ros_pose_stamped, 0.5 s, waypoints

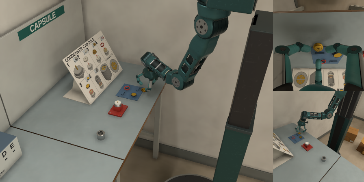R 446 -244 35, 29 1 -96, 45 88 15, 44, tips 0 -32 138, 25 15 136, -26 15 137. Base. Camera -87 1129 1056, 32 -75 -58, -92 -40 0
pose: {position: {x: 0.4465, y: -0.2442, z: 0.0345}, orientation: {x: 0.242, y: 0.959, z: 0.040, w: 0.141}}
gripper: {position: 0.0437}
thumb: {thumb_x: 0.0000, thumb_y: -0.0318, thumb_z: 0.1377}
index: {index_x: 0.0252, index_y: 0.0145, index_z: 0.1365}
middle: {middle_x: -0.0256, middle_y: 0.0148, middle_z: 0.1366}
base: {forward: 0.0000, left: 0.0000, turn_left: 0.000}

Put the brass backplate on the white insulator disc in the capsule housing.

pose: {position: {x: 0.4496, y: -0.2439, z: 0.0246}, orientation: {x: 0.240, y: 0.960, z: 0.040, w: 0.140}}
gripper: {position: 0.0331}
thumb: {thumb_x: 0.0000, thumb_y: -0.0299, thumb_z: 0.1352}
index: {index_x: 0.0220, index_y: 0.0132, index_z: 0.1347}
middle: {middle_x: -0.0221, middle_y: 0.0132, middle_z: 0.1349}
base: {forward: -0.0002, left: 0.0000, turn_left: 0.000}
